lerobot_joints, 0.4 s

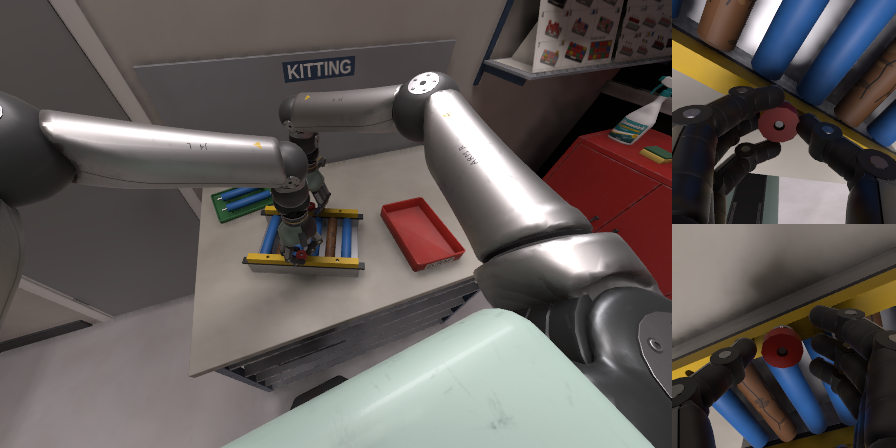R joints 103 17 -119 64 -72 22 -85, 658 -172 954, 0 1 -100, -73 -68 -1, 42, tips 0 -31 145, 23 27 147, 0 29 147, -23 27 146. L joints 111 -6 -117 89 -61 21 -84, 483 -87 954, 0 0 -100, 1 -100 0, 24, tips 0 18 144, 23 -9 143, 0 -24 147, -23 -8 142. Torso joints 755. Base. Head -23 49. Camera 129 -34 1478, 60 -26 -76, -40 -92 0
{"right_j1.pos": 102.9, "right_j2.pos": 16.6, "right_j3.pos": -119.3, "right_j4.pos": 64.0, "right_j5.pos": -71.6, "right_j6.pos": 22.2, "right_j7.pos": -85.3, "right_grip.pos": 33, "right_thumb_x.pos": 0.0, "right_thumb_y.pos": -30.6, "right_thumb_z.pos": 145.0, "right_index_x.pos": 23.0, "right_index_y.pos": 27.3, "right_index_z.pos": 146.7, "right_middle_x.pos": 0.0, "right_middle_y.pos": 28.7, "right_middle_z.pos": 147.2, "right_ring_x.pos": -23.0, "right_ring_y.pos": 27.1, "right_ring_z.pos": 146.5, "left_j1.pos": 110.8, "left_j2.pos": -6.2, "left_j3.pos": -117.1, "left_j4.pos": 89.0, "left_j5.pos": -60.9, "left_j6.pos": 20.8, "left_j7.pos": -83.6, "left_grip.pos": 19, "left_thumb_x.pos": 0.0, "left_thumb_y.pos": 17.9, "left_thumb_z.pos": 143.9, "left_index_x.pos": 23.0, "left_index_y.pos": -9.0, "left_index_z.pos": 142.6, "left_middle_x.pos": 0.0, "left_middle_y.pos": -23.9, "left_middle_z.pos": 147.2, "left_ring_x.pos": -23.0, "left_ring_y.pos": -8.3, "left_ring_z.pos": 142.3, "t1.pos": 754.7, "forward.pos": 0.0, "left.pos": 0.0, "turn_left.pos": 0.0, "pan.pos": -23.4, "tilt.pos": 48.8}

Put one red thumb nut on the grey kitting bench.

{"right_j1.pos": 100.3, "right_j2.pos": 17.2, "right_j3.pos": -113.8, "right_j4.pos": 62.4, "right_j5.pos": -75.7, "right_j6.pos": 17.9, "right_j7.pos": -34.6, "right_grip.pos": 32, "right_thumb_x.pos": 0.0, "right_thumb_y.pos": -29.9, "right_thumb_z.pos": 145.0, "right_index_x.pos": 23.0, "right_index_y.pos": 27.5, "right_index_z.pos": 146.9, "right_middle_x.pos": 0.0, "right_middle_y.pos": 28.7, "right_middle_z.pos": 146.9, "right_ring_x.pos": -23.0, "right_ring_y.pos": 27.7, "right_ring_z.pos": 146.6, "left_j1.pos": 105.5, "left_j2.pos": -3.9, "left_j3.pos": -110.4, "left_j4.pos": 87.6, "left_j5.pos": -69.1, "left_j6.pos": 16.1, "left_j7.pos": -34.7, "left_grip.pos": 8, "left_thumb_x.pos": 0.0, "left_thumb_y.pos": 9.7, "left_thumb_z.pos": 141.3, "left_index_x.pos": 23.0, "left_index_y.pos": -13.8, "left_index_z.pos": 144.8, "left_middle_x.pos": 0.0, "left_middle_y.pos": -12.4, "left_middle_z.pos": 144.3, "left_ring_x.pos": -23.0, "left_ring_y.pos": -13.4, "left_ring_z.pos": 144.9, "t1.pos": 756.1, "forward.pos": 0.1, "left.pos": 0.1, "turn_left.pos": 0.0, "pan.pos": -23.4, "tilt.pos": 48.8}
